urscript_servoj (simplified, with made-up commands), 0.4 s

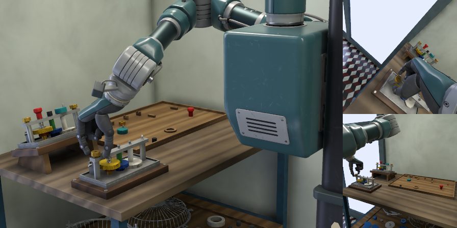R joints 105 8 -107 114 -120 77 -75, 443 138 95, 0 0 -100, 99 15 0, 23, tips 16 21 124, 15 74 125, 6 43 74, -10 40 66, -21 39 60. Torso joints 632. Camera -471 956 518, 62 -74 -27, -77 -64 -3
servoj([1.8386, 0.1310, -1.8723, 1.9969, -2.0921, 1.3421, -1.3019])
rq_move(194)
set_thumb([0.016, 0.021, 0.124])
set_index([0.015, 0.074, 0.125])
set_middle([0.006, 0.043, 0.074])
set_ring([-0.010, 0.040, 0.066])
set_little([-0.021, 0.039, 0.060])
set_torso([0.632])

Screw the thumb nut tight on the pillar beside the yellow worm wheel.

servoj([1.8385, 0.1271, -1.8715, 1.9940, -2.0895, 1.3479, -1.2961])
rq_move(210)
set_thumb([0.016, 0.025, 0.124])
set_index([0.015, 0.070, 0.125])
